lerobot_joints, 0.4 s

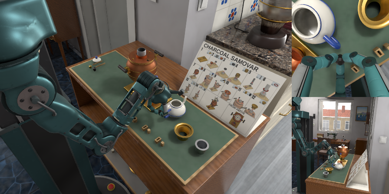R joints -92 18 111 9 -85 167, 50 452 88, 1 9 -100, 28 -96 -8, 11, tips 0 -14 151, 11 7 151, -12 7 151. Torso joints 633. Base. Camera 525 -23 778, -57 47 -67, 63 77 0
{"j1.pos": -91.9, "j2.pos": 18.0, "j3.pos": 111.1, "j4.pos": 8.7, "j5.pos": -85.0, "j6.pos": 167.5, "grip.pos": 8, "thumb_x.pos": 0.0, "thumb_y.pos": -14.3, "thumb_z.pos": 151.0, "index_x.pos": 11.5, "index_y.pos": 6.6, "index_z.pos": 151.2, "middle_x.pos": -12.4, "middle_y.pos": 7.2, "middle_z.pos": 151.5, "t1.pos": 632.7, "forward.pos": 0.0, "left.pos": 0.0, "turn_left.pos": 0.0}

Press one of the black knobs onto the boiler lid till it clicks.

{"j1.pos": -83.5, "j2.pos": 26.0, "j3.pos": 112.1, "j4.pos": 13.2, "j5.pos": -95.4, "j6.pos": 164.7, "grip.pos": 20, "thumb_x.pos": 0.0, "thumb_y.pos": 14.9, "thumb_z.pos": 131.4, "index_x.pos": -23.9, "index_y.pos": -13.5, "index_z.pos": 118.6, "middle_x.pos": 23.4, "middle_y.pos": -14.2, "middle_z.pos": 118.6, "t1.pos": 632.7, "forward.pos": 0.1, "left.pos": 0.0, "turn_left.pos": 0.0}
